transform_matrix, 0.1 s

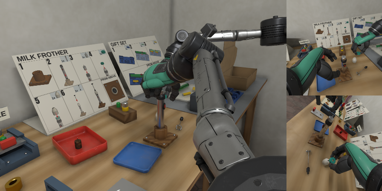R 600 -96 103, 1 0 -100, 26 97 0, 17, tips 15 29 125, 24 61 125, 6 61 125, -10 43 56, -22 41 51. L 495 78 180, 21 -51 -84, -98 -11 -17, 40, tips 15 -19 124, 24 -75 126, 6 -74 125, -10 -40 66, -21 -39 59. Base. Camera 196 570 383, 56 -75 -34, -81 -59 -2
right matrix: -0.966 0.260 0.005 0.600 0.260 0.966 0.001 -0.096 -0.005 0.002 -1.000 0.103; gripper: 0.017; thumb: 0.015 0.029 0.125; index: 0.024 0.061 0.125; middle: 0.006 0.061 0.125; ring: -0.010 0.043 0.056; little: -0.022 0.041 0.051
left matrix: 0.005 -0.978 0.207 0.495 -0.856 -0.111 -0.506 0.078 0.518 -0.175 -0.838 0.180; gripper: 0.040; thumb: 0.015 -0.019 0.124; index: 0.024 -0.075 0.126; middle: 0.006 -0.074 0.125; ring: -0.010 -0.040 0.066; little: -0.021 -0.039 0.059
base: 0.000 0.000 0.000

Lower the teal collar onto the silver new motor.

right matrix: -0.961 0.277 0.005 0.601 0.277 0.961 0.001 -0.095 -0.004 0.002 -1.000 0.112; gripper: 0.002; thumb: 0.017 0.046 0.119; index: 0.022 0.049 0.121; middle: 0.006 0.055 0.123; ring: -0.010 0.044 0.055; little: -0.021 0.041 0.052
left matrix: 0.048 -0.963 0.266 0.494 -0.776 -0.203 -0.597 0.079 0.629 -0.178 -0.757 0.167; ring: -0.010 -0.041 0.065
